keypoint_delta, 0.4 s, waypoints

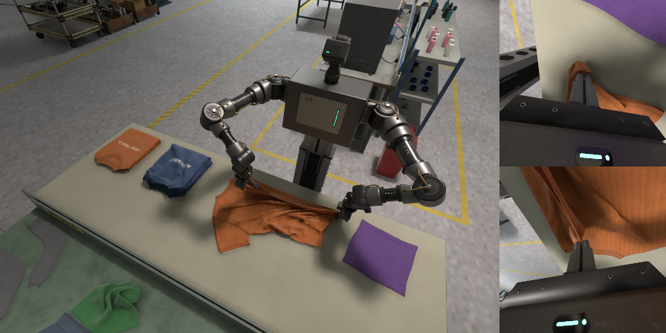R -10 1070 900, 5 95 32, -48 31 -82, 3. L 487 1130 758, 3 96 28, -45 27 -85, 2. Base. Camera 2016, 1 72 70, 100 -2 0

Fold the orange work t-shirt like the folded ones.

R500500499502498505498500498 L500500500502498504498501496 B500500500
